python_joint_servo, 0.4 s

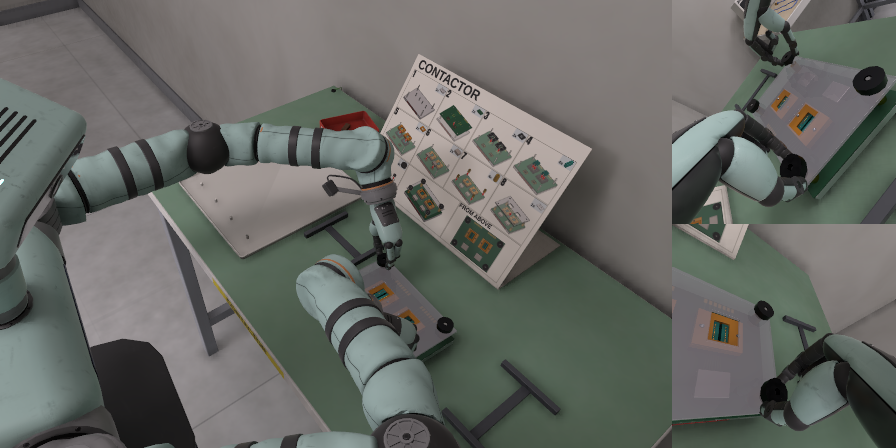R joints 104 56 -92 117 99 -111 158, 513 -155 920, 0 0 -100, 81 -58 0, 12, tips 12 22 104, 13 55 105, 5 38 52. L joints 93 31 -69 51 141 -82 -38, 616 20 920, 0 -1 -100, 7 100 -1, 12, tips 12 -22 104, 13 -55 106, 6 -38 52. Torso joints 193. Base. Camera 211 -488 1647, 36 61 -70, 86 -51 0
right.servo_j([1.815, 0.979, -1.599, 2.046, 1.719, -1.937, 2.750])
right.gripper.move(0.012)
right.move_thumb(0.012, 0.022, 0.104)
right.move_index(0.013, 0.055, 0.105)
right.move_middle(0.005, 0.038, 0.052)
left.servo_j([1.623, 0.549, -1.201, 0.896, 2.464, -1.439, -0.663])
left.gripper.move(0.012)
left.move_thumb(0.012, -0.022, 0.104)
left.move_index(0.013, -0.055, 0.106)
left.move_middle(0.006, -0.038, 0.052)
torso.move(0.193)
base.move(0.000, 0.000, 0.000)

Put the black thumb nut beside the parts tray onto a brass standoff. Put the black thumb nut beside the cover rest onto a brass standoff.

right.servo_j([1.814, 0.980, -1.600, 2.047, 1.719, -1.937, 2.749])
right.gripper.move(0.017)
right.move_thumb(0.012, 0.017, 0.104)
right.move_index(0.012, 0.059, 0.105)
left.servo_j([1.623, 0.552, -1.203, 0.900, 2.462, -1.438, -0.658])
left.gripper.move(0.017)
left.move_thumb(0.012, -0.018, 0.104)
left.move_index(0.013, -0.060, 0.106)
left.move_middle(0.006, -0.038, 0.053)
